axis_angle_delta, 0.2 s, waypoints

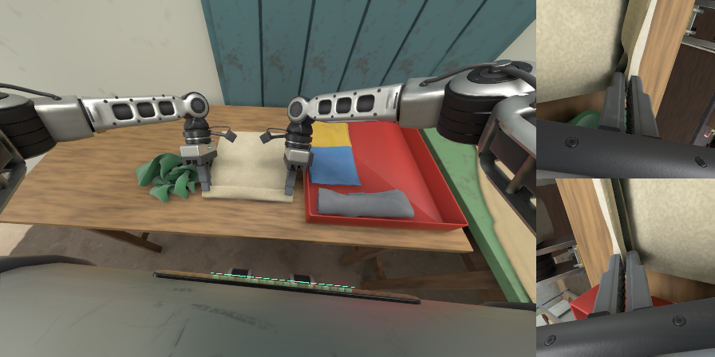R 350 -30 830, -64 8 -76, 77 6 -64, 4. L 342 201 830, -64 -12 -76, -77 2 64, 4. Base. Head 5 58. Camera 109 6 1269, 53 5 -85, 9 -100 0

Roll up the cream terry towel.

right position: 0.9 0.0 -0.6; rotation: -0.02 1.00 0.08 3.9; gripper: 0.0
left position: 0.9 0.1 -0.6; rotation: 0.04 0.99 -0.12 4.1; gripper: 0.0
base: 0.0 0.0 0.0
